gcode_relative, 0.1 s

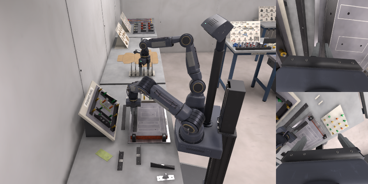R 484 -293 1171, 0 1 -100, -24 -97 -1, 110. L 511 -51 924, 1 0 -100, -96 -27 -1, 17. Base. Camera 78 1213 1966, 25 -80 -54, -96 -28 -3

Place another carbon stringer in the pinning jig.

T1 G91 G1 X8.3 Y12.7 Z-14.8 A0.9 B0.1 C-4.6 S70.0
T2 G91 G1 X-3.1 Y4.9 Z12.9
